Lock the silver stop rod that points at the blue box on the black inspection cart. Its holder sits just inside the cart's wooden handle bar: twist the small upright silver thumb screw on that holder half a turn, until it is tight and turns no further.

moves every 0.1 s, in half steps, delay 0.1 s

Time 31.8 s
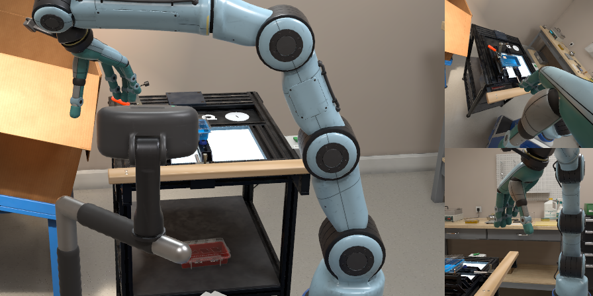C524 R437642621500600501557500582114t518487647i525624648m505625649r485625645l467623622e532597595

hold
Rm500498500
Ri497500500m500477498r500488501l500497501
Ri495500500m500448482r500451492l502474508
Ri494500499m502436454r502430465l507437495
Rm503453449r503440437l509428462
Rm502480464r503472444l505455445
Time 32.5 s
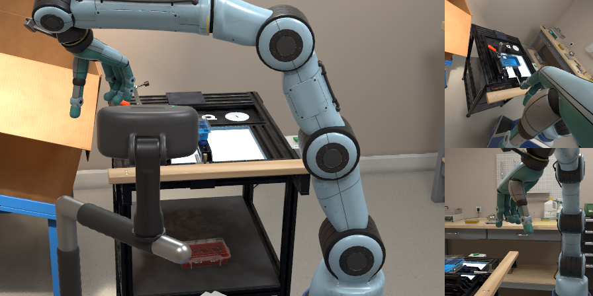C524 R437642621500600501557499582087t518487647i520621649m506562618r486562624l471575626e532597595

Rl502487455
Rm500498492l500502484
Ri499501500m500500494r500500498l501500494
R504500501500496500500t500503501i499498500
R509500505500492500500t500507501i500494500
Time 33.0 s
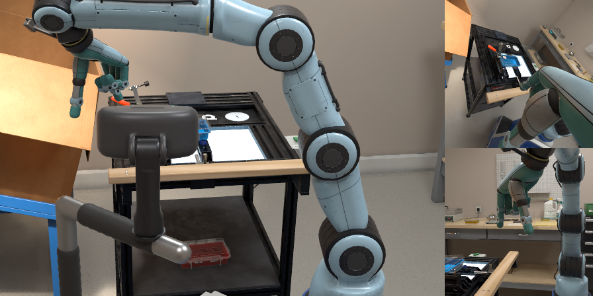C524 R437642621500600501557499582081t518487647i518619649m507552589r488548579l475547573e531597595

R515500512500486500500t500510501i500491500
R520500516500478500500t500511500i500490499
R527500520500470500500t500510500i500490500
R533502525500462500500t500511500i500490500
R538502529502456501500t500511500i500490500
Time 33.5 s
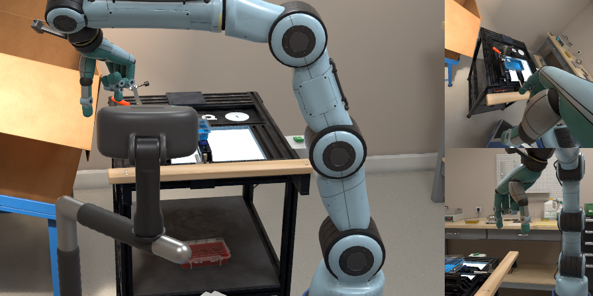C524 R440642623500600500545500589058t518502648i518605649m507552589r488548579l475546572e537595595

R539502532501454503500t500511500i500489500
R539504532501454503500t500510500i500489500
R541506532500454500500t500510500i500489500
R539508532500452500500t500510500i500489500
R539508532500452500500t500510500i500495500
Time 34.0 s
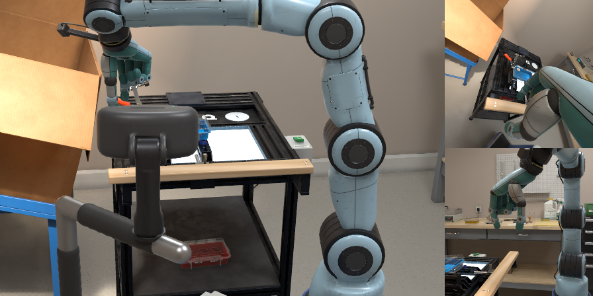C524 R448643629500600500516500599034t518518648i518588649m507552588r488548579l475546572e555590596

R539508532501452503500t500501500i500499500
R541508532501454503500t501509499i501489498m500500498r500500498l500500498
R541510532501454503500t500501500i500497500m501500500r500501500l500500499
R541512534502454501500t499504500i499499500m500500501
R539514532502452501500t500507499i500495499m500500501r500501500
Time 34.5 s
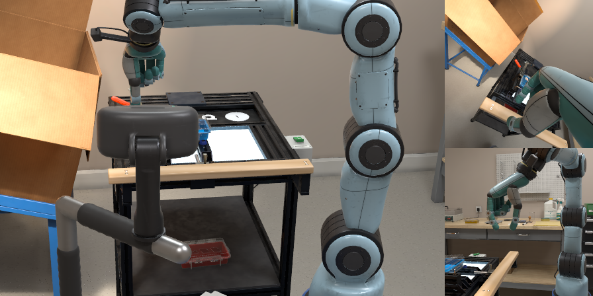C524 R456645636499600500483500599020t519527648i519579649m508552587r488548578l474546570e572589596

R539516532502452501500t499502500i499502500r500500501
R539516532499452502500
R539518532499454502500r500499500
R541522532500454500500t500499500
R541524534502454501500
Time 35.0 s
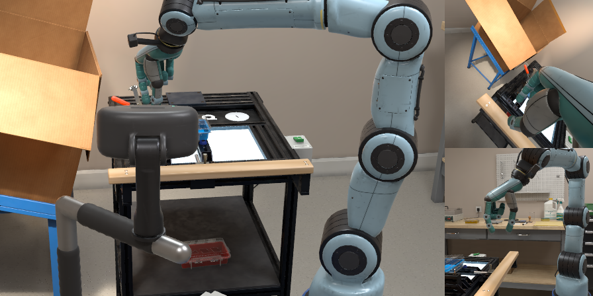C524 R464649642500600500452500588020t517529648i518582649m507552588r488548579l474546571e587589593

R541526534502454501500
R541528534499454502500
R541530534499454502500
R541532534499452502500
R543532533502452501500
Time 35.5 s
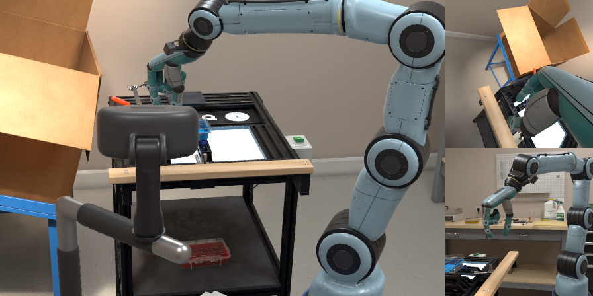C524 R472654649500600499426500568020t518529648i518582649m507552588r488547578l474546571e595591587

R543534533502452501500
R543534533502454501500
R541536534502454501500
R539540534500454500500
R539542534500452500500
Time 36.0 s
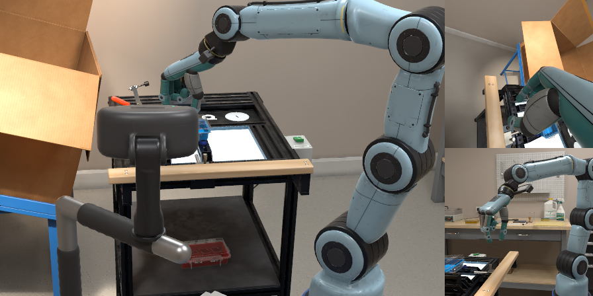C524 R480661655500600500409500540020t518529648i518582649m507552588r488547578l474546571e595592581

R539544534500452500500
R539544534500452500500
R537546533500452500500
R537548533500452500500
R536548530500456500500
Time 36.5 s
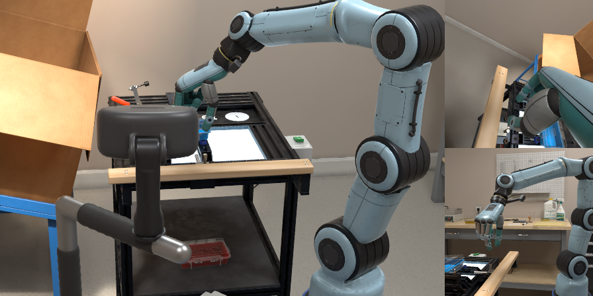C524 R488670662500600499400500509020t518529648i518582649m507552588r488547578l474546571e588591582

R532544529499460502500
R526538522500468500500
R521530518500476500500
R515520512500484500500
hold
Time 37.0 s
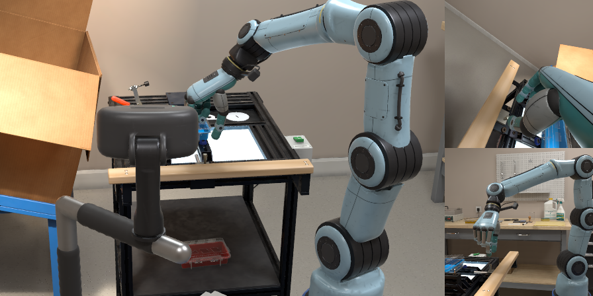C524 R494678667499600499401499485020t518529648i518582649m507552588r488547578l474546571e581590588

hold
hold
R500500500
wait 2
R500502500t500504500i500496500
R499506502t500505500i500495500
R501512503i500495500
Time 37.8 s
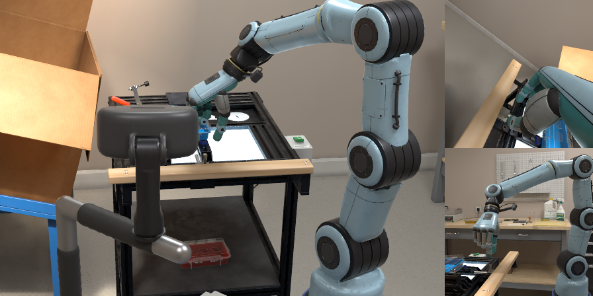C524 R495679667499600499402499482019t518530648i518581649m507552588r488547578l474546571e579590590

R500518504t500501500i500499500
R500524504t501509498i501490498m500500499r500501499l501500499
R500526504t500501500i500498500m500500501r500501500l501500500
R500526504t500503499i500496499m500500501
R499526504t501511497i502489497m500500497r500500498l500501498
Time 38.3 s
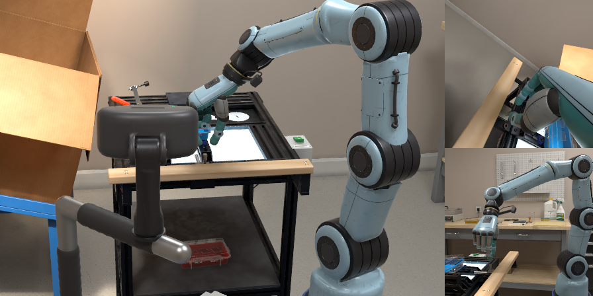C524 R495683668499600499402499482006t518539647i519572648m508552588r488548578l475546570e578591591

R499528504t500499501i500502501m499500500r500500501l500500501
R499528502m500500501l500500501
R499528502t499492502m500500502
R500528500i499503500
R500526500
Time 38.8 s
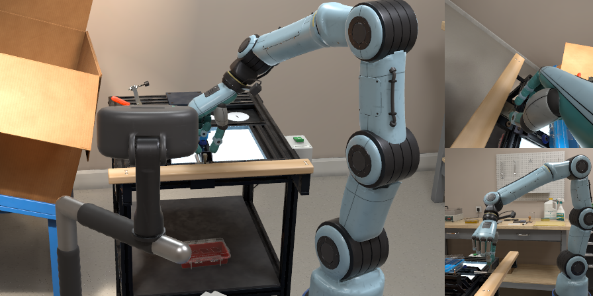C524 R495688669499600499402499482008t518537648i519574650m507552589r488548579l475546571e577591593

R500522500
hold
R500508500
hold
R500502500
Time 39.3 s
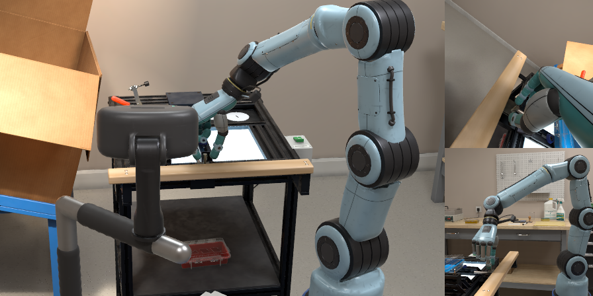C524 R495692669499600499402499482010t518536648i518575649m507552589r488548579l475547571e576591595

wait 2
Rt500501500i500499500
Rt500504500i500496500
hold
R501500498t500504500i500496500
Rt500504500i501496500
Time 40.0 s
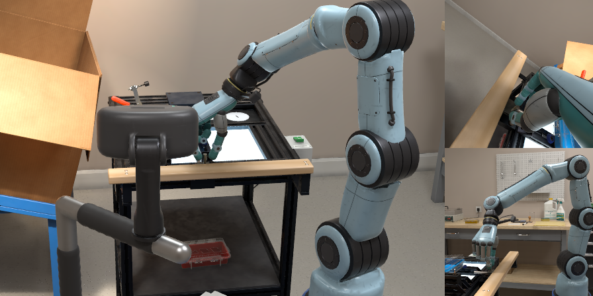C524 R495692669499600499402499482004t518539648i519571649m507552588r488548579l475547571e576591595

Ri501496500
Rt500504500i501496500
Rt500504500i499500500
Rt500504500
Rt500507498i501490497m500500499r500500499l500500499
Rt502520492i504476491m500500496r500500496l500500497
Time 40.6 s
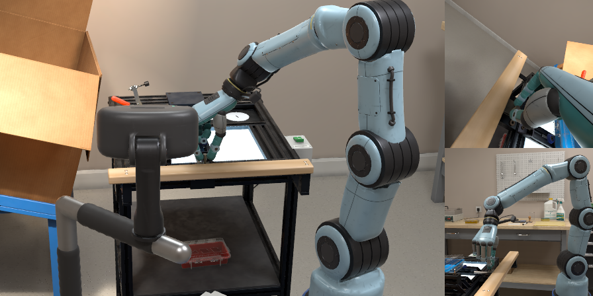C524 R495692669499600499402499482000t518544648i519569650m507552588r488548579l475547571e576591594

Rt504532485i507465483l501500497
Rt504534483i507465481m500500496r500500496l501501497
Rt504534484i507465482m500500496r500500497l501501497
Rm500500496r500500497l501501497
Rm500500496r500500497l500501497
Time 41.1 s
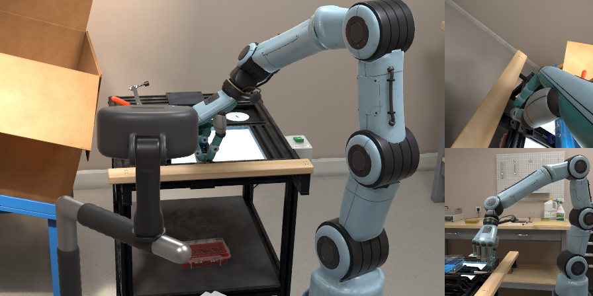C524 R495692669499600499402499482000t518546647i519566649m507552583r488548574l475547567e576591595

Rm500500496r500501497l500501497
hold
Rm500500497r500501497l500501497
Rm500501497r500501497
hold
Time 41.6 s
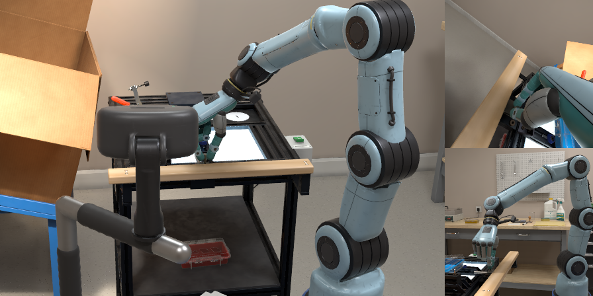C524 R495692669499600499402499482000t518545647i519566649m508552578r489549570l475549563e576591595

Rm500501498r499501498l500501499
hold
hold
R499498502500502500500
R499498502500508500500
R499498502500514500500
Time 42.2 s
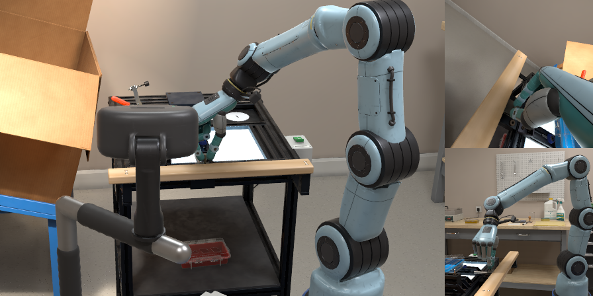C524 R494692669499600499401499483000t518545647i519566649m508554575r488550567l474550561e576591594

R499498502501520498500
R499498502501522498500
R499498502500524500500
R501498503502524501500
R501498503502524501500
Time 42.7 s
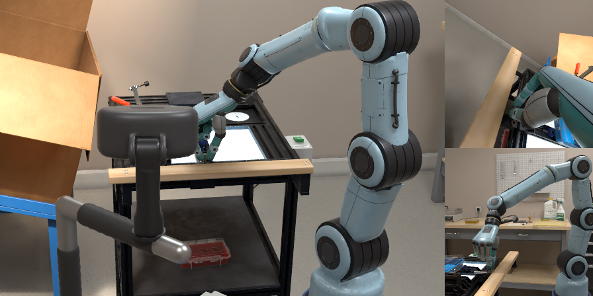C524 R494692669499600499400499496000t518545648i520566649m508554575r488550567l474550561e578591592

R501498503502526501500
R499498502500526500500
R499498502500526500500
R501498503500524500500
R501498503500524500500
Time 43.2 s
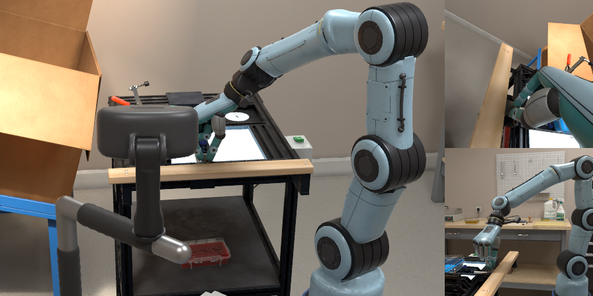C524 R494692669499600499401499513000t518545648i520566649m508554575r488550567l474550561e581591588

R501498503502524501500
R501498503502526501500
R501496503502526501500
R501498503501526498500
R501498503501526498500
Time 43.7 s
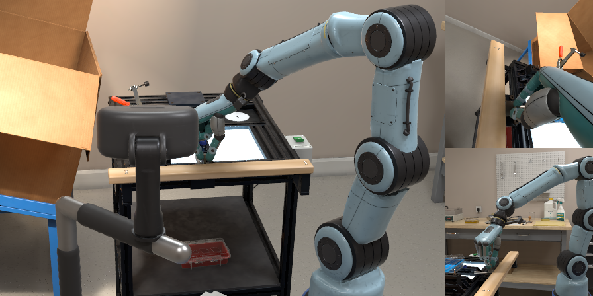C524 R494692669499600499405499530000t519545648i520566649m508554575r488550567l474550561e584592584

R501498503501524498500
R502498501500524500500
R504498501500524500500
R504498501500526500500
R504498501501526498500
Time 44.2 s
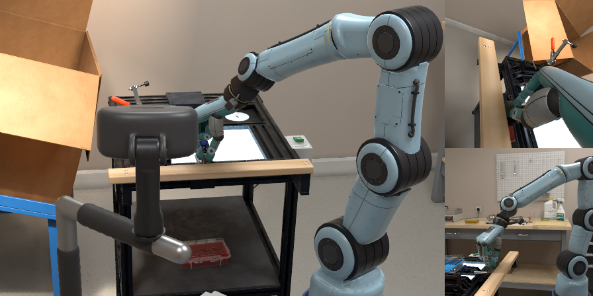C524 R494692669499600499411500545000t519545648i520566649m508554575r488550567l474550561e586592582

R501498503503526499500
R501498503502524501500
R503498503502524501500
R504498501500524500500
R502498501500526500500
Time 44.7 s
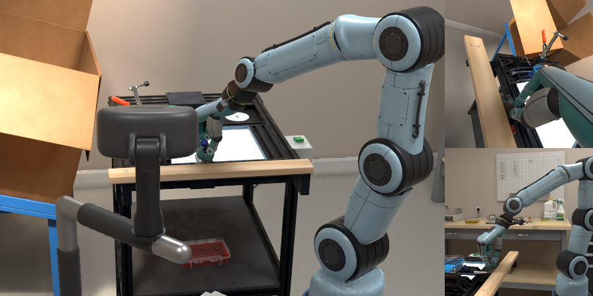C524 R494692669499600500420499560000t519545648i520566649m508554575r488550567l474550561e589592581

R502498501501526498500
R504498501501526498500
R504498501501524498500
R504498501500524500500
R502498501500524500500
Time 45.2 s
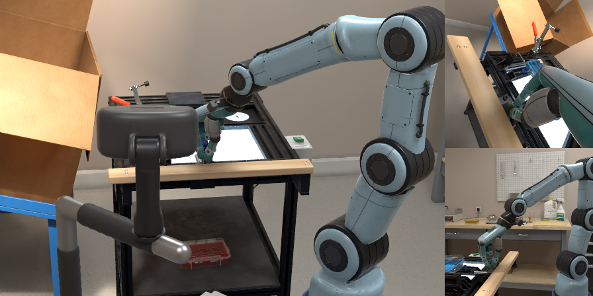C524 R494692669499600500431500573000t519545648i520566649m508554575r488550567l474550561e591592581

R502498501500524500500
R502498501500526500500
R504498501500524500500
R504498501501522498500
R504496501501518498500
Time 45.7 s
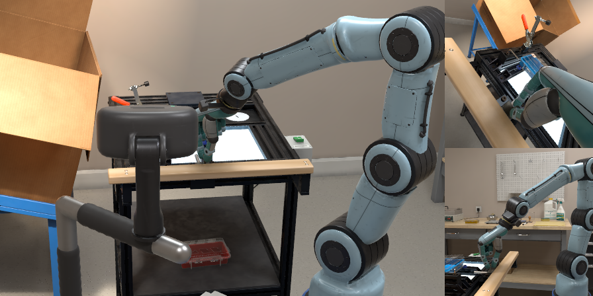C524 R494692669498600500444499583000t519545648i520566649m508554575r488550567l474550561e592592582

hold
hold
hold
hold
hold
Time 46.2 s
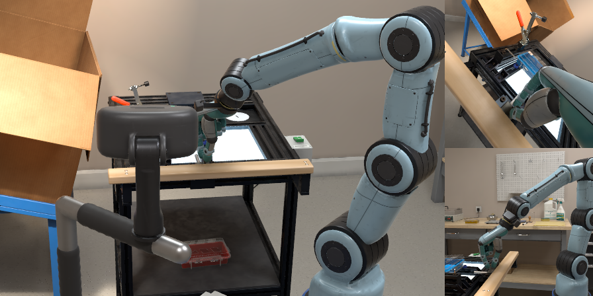C524 R494692669499600500449499586000t519545648i520566649m508554575r488550567l474550561e592592583

R504498501500504500500t502534483r500501499
R504498501500508500500
R504498501500516500500
R504498501500520500500
R504498501500524500500
R504498500501526498500
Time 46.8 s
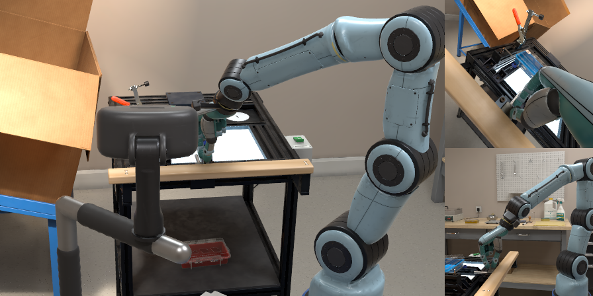C524 R494692669499600500455499589000t519545647i520566649m508554575r488551566l474550560e592592583

R503498499501528498500
R504498500501528498500
R504498500500526500500
R504498501498526499500e489492513
R504498501498526499500
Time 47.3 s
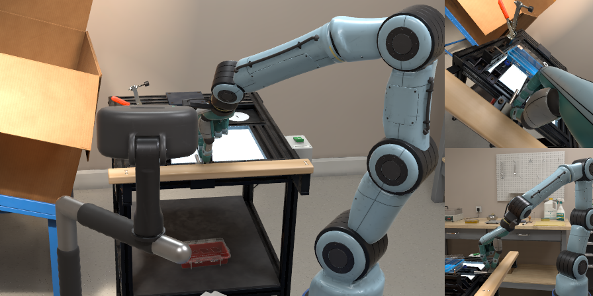C524 R494692669499600501472499596000t518545647i520566649m508554575r488551566l474550560e591592586

R504498501499528497500
R504498500501528498500
R504498500501528498500
R504498500501526498500
R504498500498526499500
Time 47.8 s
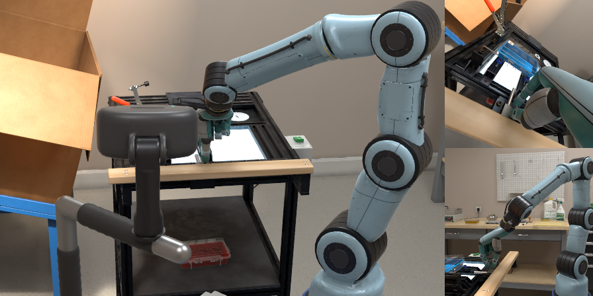C524 R494692669499600501489499599000t518545647i520566649m508554575r488551566l474550560e588591589

R504498500498526499500
R504498500498526499500
R504498500501526498500
R504498500501528498500
R504498500501528498500
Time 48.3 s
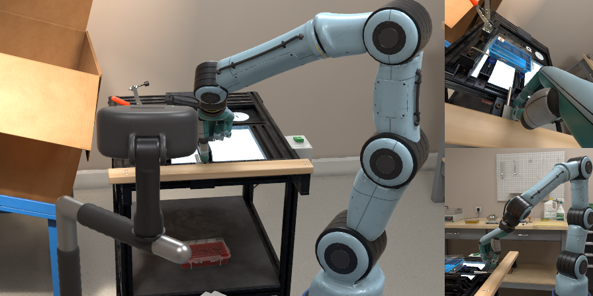C524 R494692669499600501507500600000t518545647i520566649m508554575r488551566l474550560e584591591

R504498500498528499500
R504498500498526499500
R503498499498526499500
R504498500501526498500
R504498500501528498500
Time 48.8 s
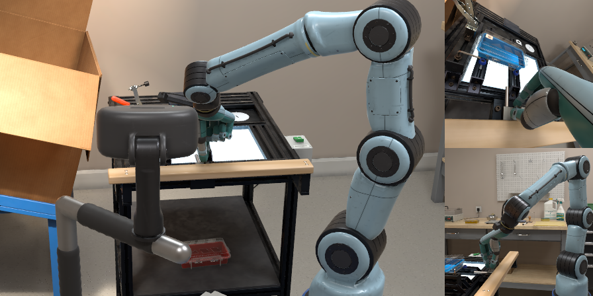C524 R494692669499600501525500597000t518545647i520566649m508554575r488551566l474550560e580591594

R504498500501528498500
R504498500498528499500
R505498498498526499500
R503498497498526499500
R503498497498526499500
